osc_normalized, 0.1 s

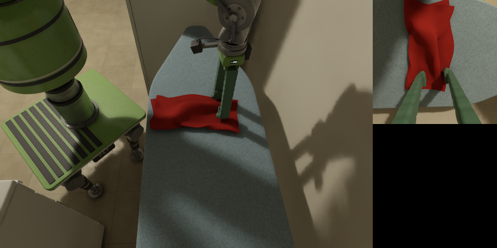R 333 -663 909, 0 0 -100, 63 78 0, 58. Camera -64 -894 1474, 39 38 -84, 69 -73 -1

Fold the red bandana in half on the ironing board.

[0.002, 0.004, -0.005, 0.000, 0.000, 0.000, 0.17]
